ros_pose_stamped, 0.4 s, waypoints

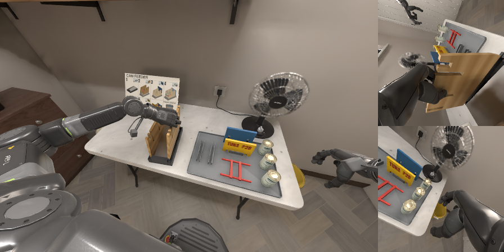R 412 -324 232, 0 0 -100, 100 7 0, 68, tips 15 6 124, 24 88 126, 7 89 125, -10 40 66, -21 39 60. L 487 263 196, 59 0 -81, -3 100 -2, 7, tips 15 -36 124, 21 -58 127, 4 -57 127, -10 -40 66, -21 -39 59. Base. Head 20 43. Camera 88 28 647, 65 25 -71, 34 -94 -1
right_pose: {position: {x: 0.4119, y: -0.3242, z: 0.2324}, orientation: {x: 0.682, y: 0.731, z: -0.002, w: 0.000}}
right_gripper: {position: 0.0677}
right_thumb: {thumb_x: 0.0151, thumb_y: 0.0055, thumb_z: 0.1243}
right_index: {index_x: 0.0238, index_y: 0.0881, index_z: 0.1256}
right_middle: {middle_x: 0.0067, middle_y: 0.0885, middle_z: 0.1253}
right_ring: {ring_x: -0.0099, ring_y: 0.0401, ring_z: 0.0663}
right_little: {little_x: -0.0215, little_y: 0.0389, little_z: 0.0595}
left_pose: {position: {x: 0.4867, y: 0.2632, z: 0.1955}, orientation: {x: -0.017, y: 0.950, z: -0.003, w: 0.310}}
left_gripper: {position: 0.0070}
left_thumb: {thumb_x: 0.0152, thumb_y: -0.0355, thumb_z: 0.1243}
left_index: {index_x: 0.0210, index_y: -0.0581, index_z: 0.1270}
left_middle: {middle_x: 0.0041, middle_y: -0.0569, middle_z: 0.1266}
left_ring: {ring_x: -0.0099, ring_y: -0.0403, ring_z: 0.0663}
left_little: {little_x: -0.0207, little_y: -0.0391, little_z: 0.0594}
base: {forward: 0.0000, left: 0.0000, turn_left: 0.000}
head: {pan: 0.349, tilt: 0.758}

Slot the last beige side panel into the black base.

right_pose: {position: {x: 0.4118, y: -0.3241, z: 0.2324}, orientation: {x: 0.682, y: 0.731, z: -0.002, w: 0.000}}
right_gripper: {position: 0.0674}
right_thumb: {thumb_x: 0.0152, thumb_y: 0.0055, thumb_z: 0.1243}
right_index: {index_x: 0.0238, index_y: 0.0889, index_z: 0.1256}
right_middle: {middle_x: 0.0068, middle_y: 0.0889, middle_z: 0.1253}
right_ring: {ring_x: -0.0100, ring_y: 0.0406, ring_z: 0.0665}
right_little: {little_x: -0.0208, little_y: 0.0389, little_z: 0.0598}
left_pose: {position: {x: 0.4867, y: 0.2647, z: 0.1873}, orientation: {x: -0.018, y: 0.948, z: -0.029, w: 0.315}}
left_gripper: {position: 0.0000}
left_thumb: {thumb_x: 0.0139, thumb_y: -0.0500, thumb_z: 0.1191}
left_index: {index_x: 0.0205, index_y: -0.0517, index_z: 0.1251}
left_middle: {middle_x: 0.0045, middle_y: -0.0500, middle_z: 0.1236}
left_ring: {ring_x: -0.0099, ring_y: -0.0404, ring_z: 0.0665}
left_little: {little_x: -0.0209, little_y: -0.0391, little_z: 0.0590}
